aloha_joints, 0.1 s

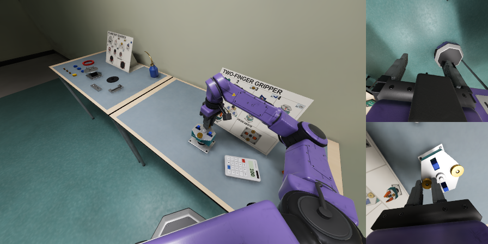R joints 71 56 121 111 32 139 157, 470 -242 916, 0 0 -100, -36 93 0, 25. L joints 162 82 48 97 -4 -163 88, 397 481 1075, 0 0 -100, 0 -100 0, 94. Torso joints 652. Base. Head -15 48. Camera 124 -20 1366, 65 -17 -74, -26 -97 0
[2.828, 1.429, 0.832, 1.699, -0.067, -2.840, 1.541, 1.00, 1.241, 0.974, 2.117, 1.931, 0.563, 2.420, 2.745, 0.26, 0.652, 0.000, 0.000, 0.000, -0.262, 0.838]

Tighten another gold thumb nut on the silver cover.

[2.818, 1.423, 0.838, 1.695, -0.075, -2.830, 1.532, 1.00, 1.236, 0.971, 2.115, 1.925, 0.562, 2.411, 2.737, 0.41, 0.652, 0.000, 0.000, 0.001, -0.262, 0.839]
